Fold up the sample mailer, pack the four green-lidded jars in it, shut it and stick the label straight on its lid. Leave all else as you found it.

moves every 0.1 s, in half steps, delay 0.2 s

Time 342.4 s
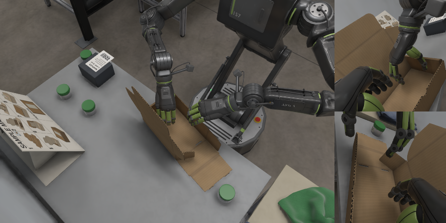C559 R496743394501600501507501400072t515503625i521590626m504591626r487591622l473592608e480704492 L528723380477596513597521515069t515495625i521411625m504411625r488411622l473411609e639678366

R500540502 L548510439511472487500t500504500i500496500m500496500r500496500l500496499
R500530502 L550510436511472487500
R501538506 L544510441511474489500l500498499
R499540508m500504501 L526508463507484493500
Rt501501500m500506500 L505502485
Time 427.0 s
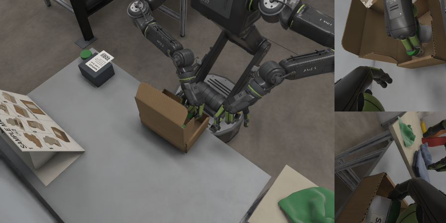C559 R514737390467589467572500431043t515514624i522573625m506571625r490543555l478542551e468687484 L550713367500588453600500501083t515503624i524404625m507405626r490460566l479461559e647661405

R500536504t503530494i499483496m499485494
R500516504i499484496
hold
hold
Rt501516499i500492499m500492498
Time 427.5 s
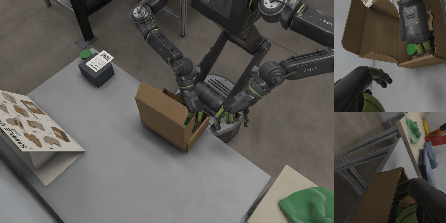C559 R514745391467588466572500431044t515513624i522573625m506571625r490543555l478542551e469692485 L550713367500588453600500501083t515503624i524404625m507405626r490460566l479461559e647660405

Rt500501500i500500501m500500501
Rt500498500i500502500m500502500
Rt500497500i500504500m500504500
R498500502t500492499i500511499m500512499r500499502l500499501
Rt500489500i500516500m500518500r500498506l501497503
Rt500494500i501512500m500514500r500499504l500499504
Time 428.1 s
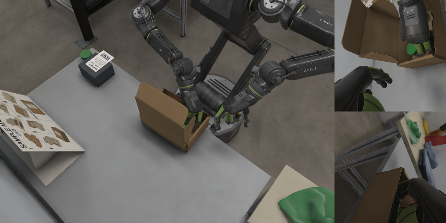C559 R514745391467588466572500430054t515508624i523578626m506577625r490543556l478542551e469692485 L550713367500588453600500501083t515503624i524404625m507405626r490460566l479461559e647660405

Rt500499500i501505500m500506500r500498504l500499503
Rt500502500m501501500r500499505l501499506
Rt500502500
Rm501501500r500501503
Rr500500502
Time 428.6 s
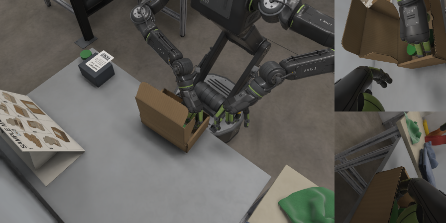C559 R514745391467588466572500430072t515503624i524589626m506589625r490540564l479539558e469692485 L550713367500588453600500501083t515503624i524404625m507405626r490460566l479461559e647660405

R505480508m500501500
R509448513
R510428521t500499500i500501500m500501500
R513424529
R512426535t500498500i500502500m500502500e480458502
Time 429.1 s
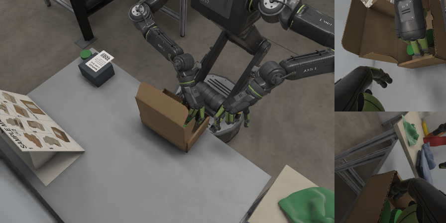C559 R515736393467588466572500431072t515503624i524590626m507590625r490540566l479539559e467688485 L550713366500588453600500501083t515503624i524404625m507405626r490460566l479461559e647660405

R512428537m500501500
R490442541500508500500t500498500i500502500m500502500
R453464549502522500500
R425480556502530500500t500498500i500502500m500502500
R420484559500532500500
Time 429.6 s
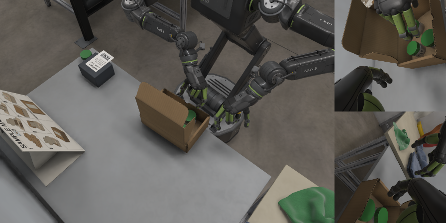C559 R513720404465588469566500425076t515501624i524592626m507593625r490540566l479539559e459680490 L550713366500588453600500501083t515503624i524404625m507405626r490460566l479461559e647660405

R420484559500534500500t500498500i500502500m500502500
R421484557500534500500
R421486557502534502500t500498500i500502500m500502500
R419486557502534502500
R419488557500534498500t500498500i500502500m500502500e472486557
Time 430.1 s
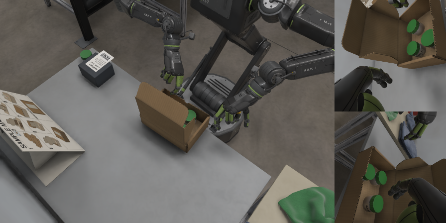C559 R490716420457588481540500408081t515499624i524595626m507595625r490540566l479539559e448680506 L550713367500588453600500501083t515503624i524404625m507405626r490460566l479461559e647660405

R420492559500532496500t500499500e473490565
R420494559501532494500t500499500i500502500
R420496559501532494500i500501500
R420498559499532494500t500499500i500501500m499501500
R420496559499534492500
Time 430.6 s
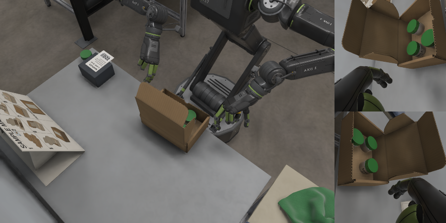C559 R467714435457590495510499400086t515497624i524598626m507597625r490540566l479539559e441678524 L550713367500588453600500501083t515503624i524404625m507405626r490460566l479461559e647660405

R420496561499532492500t500499500i500501500m500502500
R418496561499532494500e493486569
R418496559499532494500t500499500i500501500
R420494559501532494500m500501500
R420496559501532492500t500499500i500501500m500501500
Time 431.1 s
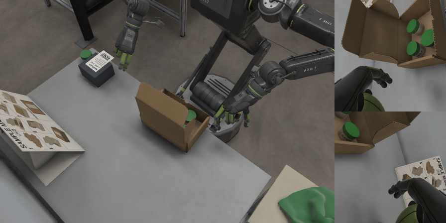C559 R445714452464593506478498402089t515495624i524599626m506599625r490540566l479539559e439677544 L550713367500588453600500501083t515503624i524404625m507405626r490460566l479461559e648660405

R418498559499532492500m500501500
R418502559497532494500
R417508557497530494500
R417512555497526494500
R417516555498524496500e508490537
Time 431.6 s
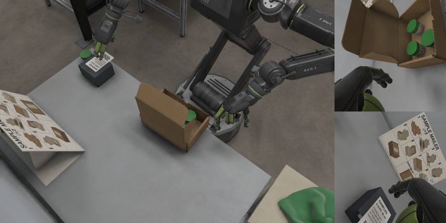C559 R422714468474596514450500413091t514494624i524600626m506600625r490540566l479539559e440675558 L550713367500588453600500501083t515503624i524404625m507405626r490460566l479461559e647660405

R417520555498526496500
R417520553496526496500
R438516541496518496500
R470506521498508498500
hold
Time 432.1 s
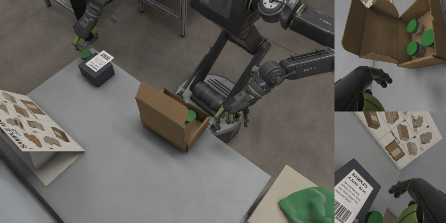C559 R400720481482597516432500426091t514494624i524600626m506600625r490540566l479539559e442675566 L550713367500588453600500501083t515503624i524404625m507405626r490460566l479461559e647661405

hold
hold
hold
hold
R502498500
hold
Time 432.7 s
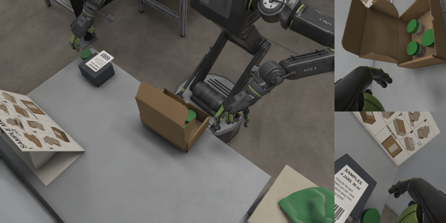C559 R400720482483597516432500427091t514494624i524600626m507600625r490540566l479539559e442675566 L550713367500588453600500501083t515503624i524404625m507405626r490460566l479461559e647661405

R502498500
hold
hold
R495522507t501501500i500499500m500499500
R489546509t501502501
R485556512t500507501i500498500m500497500
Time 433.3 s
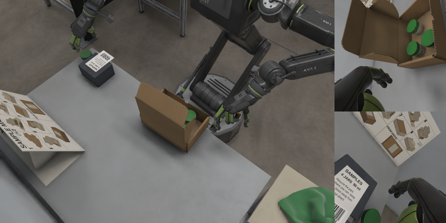C559 R400721481482597516432500427091t514494624i524600626m507600625r490540566l479539559e442675566 L550713367500588453600500501083t515503624i524404625m507405626r490460566l479461559e647661405

R485556512t500503500i500497500m500497500
R487556511t500508501i500497501m500496500r500500499
R489556511t500502500i500497500m500496500r499500500
R489556511i500497500r500500501
R491552509t500499499i500499499r500500501
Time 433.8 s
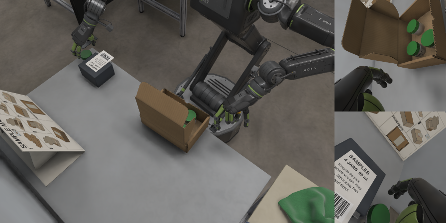C559 R396737484483597516432500427080t515501625i524596626m506595625r490540566l479539559e443680566 L550713367500588453600500501083t515503624i524404625m507405626r490460566l479461559e647661405

R495530507t500501500i500501500m500498500
Rt500511501i500496501m500493500r500500498l500501498
Rt500499500i500498500m499500500r500500499l500501500
Rt500501499i500498499m500495500r500501500l500500501
Rt500499499i500499499m500495500r500500501
